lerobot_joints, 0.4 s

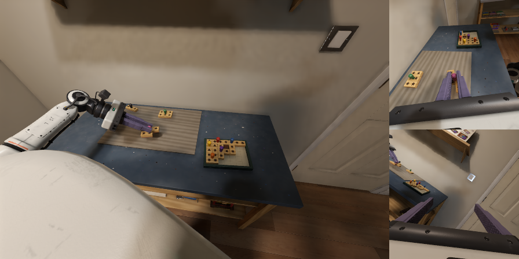R joints -37 22 66 121 -54 75 -87, 314 -398 244, 81 58 -7, 56 -72 40, 128. L joints -31 56 40 96 -70 76 -70, 392 450 96, 51 -61 -61, -76 -64 0, 15. Torso joints 354. Base. Head 33 46. Camera 138 44 525, 59 38 -71, 54 -84 0
{"right_j1.pos": -37.2, "right_j2.pos": 22.1, "right_j3.pos": 66.4, "right_j4.pos": 121.4, "right_j5.pos": -54.0, "right_j6.pos": 74.8, "right_j7.pos": -87.3, "right_grip.pos": 100, "left_j1.pos": -31.0, "left_j2.pos": 55.7, "left_j3.pos": 40.2, "left_j4.pos": 95.6, "left_j5.pos": -70.0, "left_j6.pos": 75.5, "left_j7.pos": -70.0, "left_grip.pos": 12, "t1.pos": 354.5, "forward.pos": 0.0, "left.pos": 0.0, "turn_left.pos": 0.0, "pan.pos": 32.7, "tilt.pos": 45.5}

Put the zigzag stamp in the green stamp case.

{"right_j1.pos": -37.2, "right_j2.pos": 22.1, "right_j3.pos": 66.4, "right_j4.pos": 121.3, "right_j5.pos": -54.0, "right_j6.pos": 74.8, "right_j7.pos": -87.3, "right_grip.pos": 100, "left_j1.pos": -30.9, "left_j2.pos": 55.7, "left_j3.pos": 39.5, "left_j4.pos": 97.4, "left_j5.pos": -70.3, "left_j6.pos": 74.8, "left_j7.pos": -68.8, "left_grip.pos": 0, "t1.pos": 354.5, "forward.pos": 0.0, "left.pos": 0.0, "turn_left.pos": 0.0, "pan.pos": 32.7, "tilt.pos": 45.5}
